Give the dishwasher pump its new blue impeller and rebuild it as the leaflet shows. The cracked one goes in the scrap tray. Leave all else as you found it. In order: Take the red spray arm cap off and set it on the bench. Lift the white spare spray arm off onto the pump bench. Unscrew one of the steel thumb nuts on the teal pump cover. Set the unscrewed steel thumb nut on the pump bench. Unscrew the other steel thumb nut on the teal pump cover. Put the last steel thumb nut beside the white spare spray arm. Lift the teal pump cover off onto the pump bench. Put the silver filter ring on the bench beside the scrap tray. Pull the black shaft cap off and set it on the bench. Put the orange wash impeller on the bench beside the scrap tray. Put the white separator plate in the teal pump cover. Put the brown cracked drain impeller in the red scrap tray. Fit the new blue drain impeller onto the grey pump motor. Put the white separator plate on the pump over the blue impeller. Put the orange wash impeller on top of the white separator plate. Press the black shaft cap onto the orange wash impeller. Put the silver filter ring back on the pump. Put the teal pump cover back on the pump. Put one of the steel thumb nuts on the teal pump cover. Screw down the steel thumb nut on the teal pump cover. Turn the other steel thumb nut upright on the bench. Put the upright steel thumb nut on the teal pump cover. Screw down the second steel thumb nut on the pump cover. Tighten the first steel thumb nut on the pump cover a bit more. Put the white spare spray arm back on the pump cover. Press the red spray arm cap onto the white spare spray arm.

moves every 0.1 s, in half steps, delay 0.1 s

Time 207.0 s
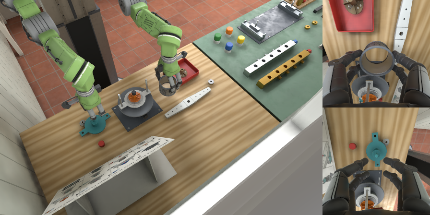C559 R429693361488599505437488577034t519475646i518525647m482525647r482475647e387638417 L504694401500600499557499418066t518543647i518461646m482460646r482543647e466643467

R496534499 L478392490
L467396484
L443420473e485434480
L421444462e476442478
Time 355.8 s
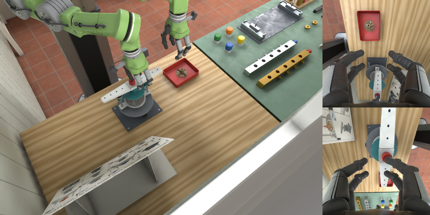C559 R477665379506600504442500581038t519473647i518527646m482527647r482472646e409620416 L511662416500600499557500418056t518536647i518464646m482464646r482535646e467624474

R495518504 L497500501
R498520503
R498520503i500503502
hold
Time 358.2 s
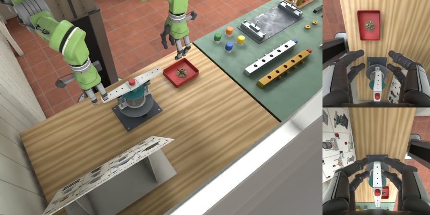C559 R435662358502600501442501581033t519475647i518525647m482525647r482474647e387621416 L511662416500600500557500418056t518536647i518464646m482464646r482535646e467624473

R427498469499500504500
R447498478498500503500
R472498488
hold
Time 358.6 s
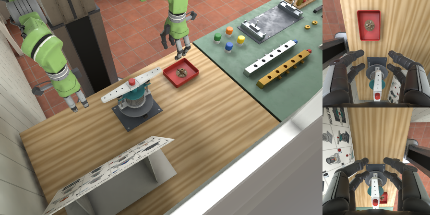C559 R424661353501600500442501581033t519475647i518525647m482525647r482474647e383620415 L510662416500600500557500418056t518536647i518464646m482464646r482535646e467624473

R499500502
hold
hold
hold
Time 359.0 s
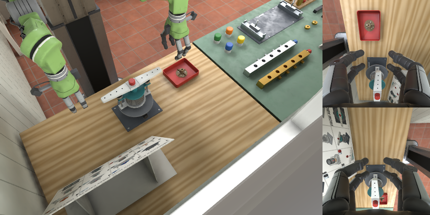C559 R424662352500600500442501581033t519475647i518525647m482525647r482474647e383620415 L511662416500600500557500418056t518536647i518464646m482464646r482535646e467624473

R496500502 L499500502
hold
R499500502 L499500502
hold
hold
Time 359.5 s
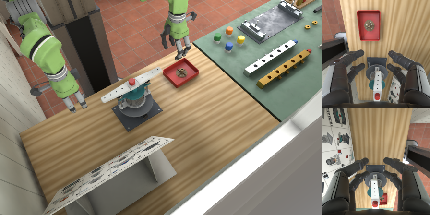C559 R424662352500600500442501581033t519475647i518525647m482525647r482474647e383620415 L510662416500600500557500418056t518536647i518464646m482464646r482535646e467624473

hold
hold
hold
hold
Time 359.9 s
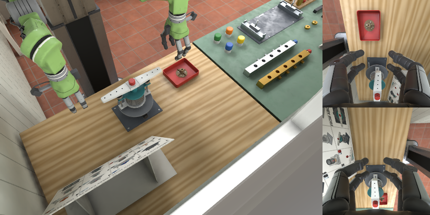C559 R424662352500600500442501581033t519475647i518525647m482525647r482474647e383620415 L511663416500600500557500418056t518536647i518464646m482464646r482535646e467624473

hold
hold
hold
hold
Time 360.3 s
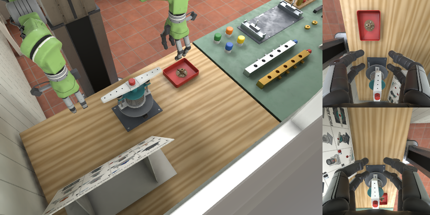C559 R424662352500600500442501581033t519475647i518525647m482525647r482474647e383620415 L510662416500600500557500418056t518536647i518464646m482464646r482535646e467624473

done
